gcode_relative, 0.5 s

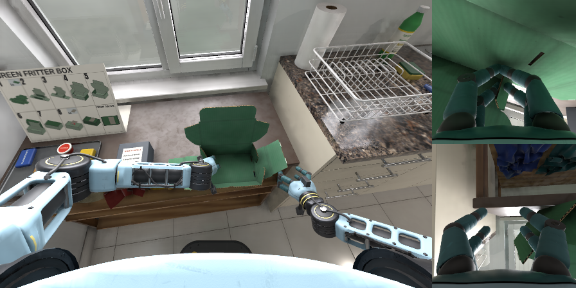R 398 -284 777, 85 6 -52, -6 100 2, 51, tips 19 -34 131, 19 33 131, -19 37 131, -19 -33 131. L 445 34 763, 58 -5 -81, -29 92 -26, 0, tips 17 -1 128, 19 -10 130, -19 -7 132, -19 6 129. Base. Head 0 56. Camera 118 0 1398, 56 0 -83, 0 -100 0

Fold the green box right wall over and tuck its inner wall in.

T1 G91 G1 X-14.3 Y46.8 Z39.3 A11.3 B17.1 C-11.1 S74.5
T1 M100 (thumb) 0.0 -8.6 0.1
T1 M100 (index) 0.0 8.6 0.1
T1 M100 (middle) 0.0 12.8 -1.5
T1 M100 (ring) 0.0 -8.2 0.1
T2 M100 (thumb) -0.1 1.1 0.7
T2 M100 (index) 0.0 -1.0 0.7
T2 M100 (middle) 0.0 -0.9 1.1
T2 M100 (ring) 0.0 2.0 0.8
